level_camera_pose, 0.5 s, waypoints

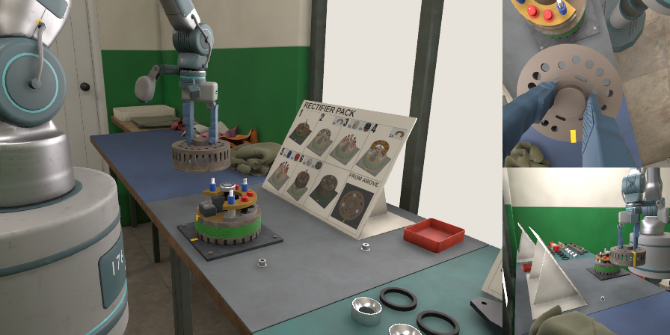R -152 211 1012, -5 100 0, -99 -5 12, 43. Camera 399, 0 27 96, 100 0 0
R462553503495600500401495512043

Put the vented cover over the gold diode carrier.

R466545492496600498403496475034
